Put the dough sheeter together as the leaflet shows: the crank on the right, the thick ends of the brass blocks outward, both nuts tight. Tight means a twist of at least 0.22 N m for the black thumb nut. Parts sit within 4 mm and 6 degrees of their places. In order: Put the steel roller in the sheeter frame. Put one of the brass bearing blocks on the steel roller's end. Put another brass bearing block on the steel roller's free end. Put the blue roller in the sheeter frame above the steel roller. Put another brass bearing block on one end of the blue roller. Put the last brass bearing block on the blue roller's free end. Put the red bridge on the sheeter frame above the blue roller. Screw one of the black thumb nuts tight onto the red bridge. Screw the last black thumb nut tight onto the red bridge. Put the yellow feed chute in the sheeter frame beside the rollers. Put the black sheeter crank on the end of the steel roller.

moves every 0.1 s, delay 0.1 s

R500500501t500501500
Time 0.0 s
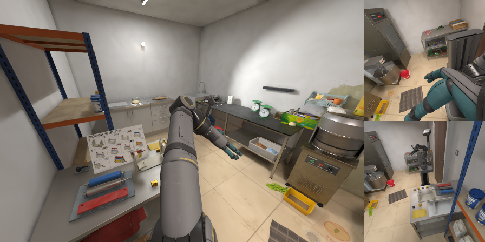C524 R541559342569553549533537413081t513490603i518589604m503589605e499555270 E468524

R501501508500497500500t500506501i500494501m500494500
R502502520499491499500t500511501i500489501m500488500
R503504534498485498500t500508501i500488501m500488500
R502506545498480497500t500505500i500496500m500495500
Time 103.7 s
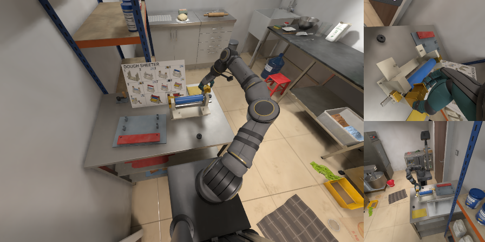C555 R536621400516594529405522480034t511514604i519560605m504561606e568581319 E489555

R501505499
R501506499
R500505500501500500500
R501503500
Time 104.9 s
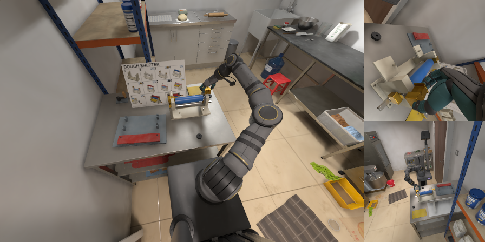C555 R537625400502595530402508481034t510513604i519560605m504561605e573586318 E489555

R504510500498500507500
hold
R502509500
hold
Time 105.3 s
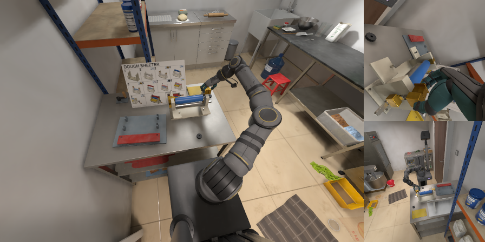C555 R538625401493595529402499481034t508514604i518560605m504561605e574590318 E489555

hold
R502503500
R501498500
R500495500500499497500
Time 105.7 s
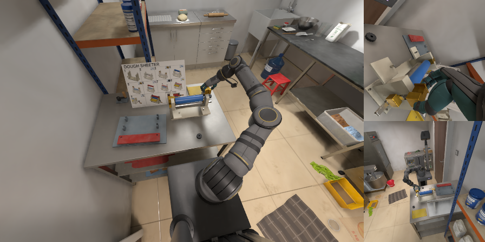C555 R538625400494596529402499481034t508514604i518560605m504561605e574589318 E489555

R498492500500499495500
R495490499502500490500
R493490499502500486500
R493492499503500486500
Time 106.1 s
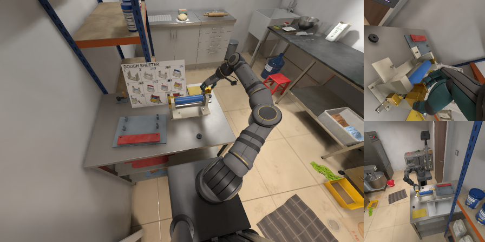C555 R537623400501596529402507481034t510513604i519560605m504561605e573587318 E489555

R494494499502500489500
R496496499502500493500
R498498499
hold
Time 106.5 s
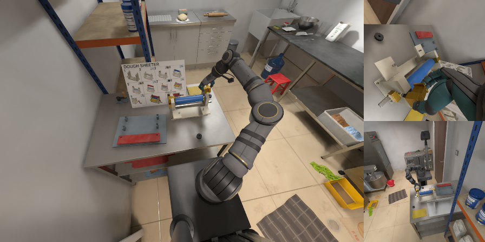C555 R536621400513594532404520481034t510513604i519560605m504561605e570582317 E489555

hold
R500501500502500501500
R499502499504501501500
R498503499506501500500
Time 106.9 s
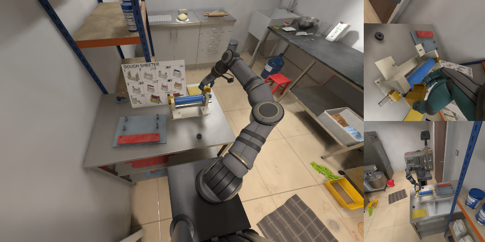C555 R536621400513593533404520481034t510513604i519560605m504561605e571581317 E489555

R498503499507502500500
R498504499
R500505499
R501504500
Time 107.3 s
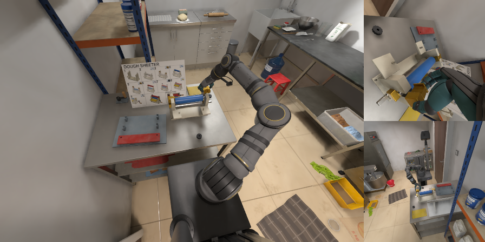C555 R535623400514591539404521484034t510513604i519560605m504561605e574581314 E489555

R501503500
R502502500
R502501500
R503501501500500503500
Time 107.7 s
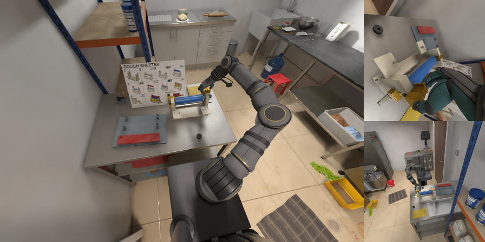C555 R535624400514591539403521485034t510513604i519560605m504561605e574581313 E489555

R503502501499500506500t504536488i498479493
R504504500498500510500
R505505500498500512500e508518503
R504506500498500513500e509521502
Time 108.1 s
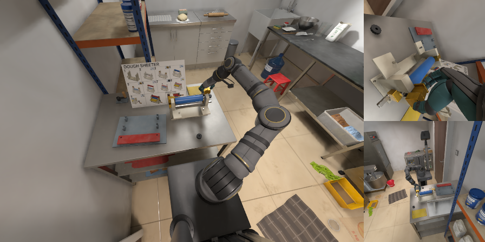C555 R536625400506592538402513484034t509514604i518560605m504561605e575583313 E489555

R503508502498500511500
R502508502498500508500
hold
hold
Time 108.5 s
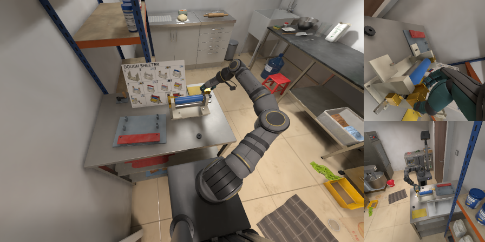C555 R537626400495593537401501484034t508514604i518560605m504561605e578589314 E489555

hold
R499501503
R499497503499499499500
R498493503499499497500
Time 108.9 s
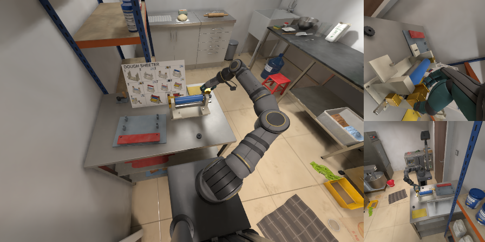C555 R537625400494593537401500484034t508514604i518560605m504561605e578589314 E489555

R497491502500499495500
R495490500502500490500
R495490498503500486500
R494492498503500486500
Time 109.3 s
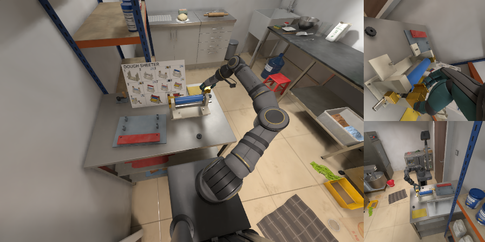C555 R536623400501593537402508484034t508514604i518560605m504561605e576587314 E489555

R495494499502500489500
R497497500501500494500
hold
R500499500500500499500
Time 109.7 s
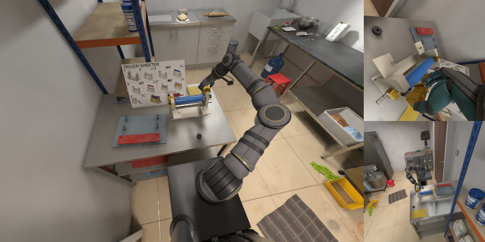C555 R535621400513591539403521484034t508514604i518560605m504561605e574581314 E489555

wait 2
R501500499499502501500
R501502499497503502500
R502503500496504502500
R501504500496503502500
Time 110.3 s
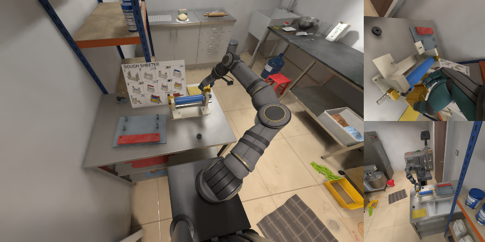C555 R535622400513592538403520485034t508514604i518560605m504561605e574581314 E489555

R501505500497502501500
R500505500
R500504500t507536488
R501503500
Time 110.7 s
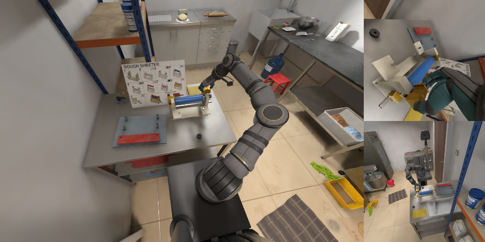C555 R536624400513593534402518487034t508514604i518560605m504561605e573582315 E489555

R502502500
R503501500500500501500
R503501500500500503500
R503502500499500506500
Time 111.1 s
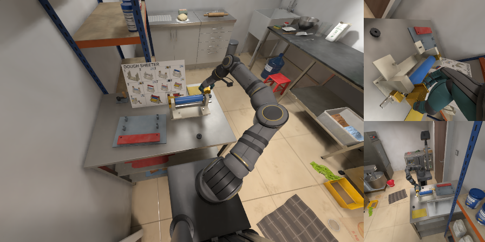C555 R536625400512593534402517487034t509514604i518560605m504561605e574582315 E489555

R504504500498500509500
R505506501498500512500
R505506500498500513500
R504506500498500512500
